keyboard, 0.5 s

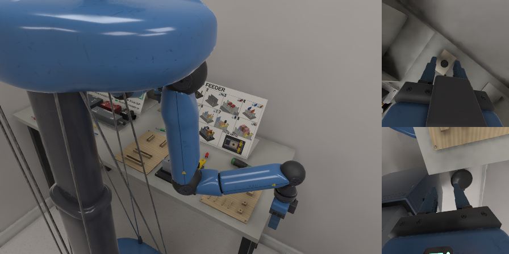R 333 780 585, 0 100 0, 51 0 86, 40. L -117 793 1411, 3 91 42, 100 0 -6, 44. Base. Camera 855, 3 57 82, 100 -5 0

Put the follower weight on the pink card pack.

L> f10
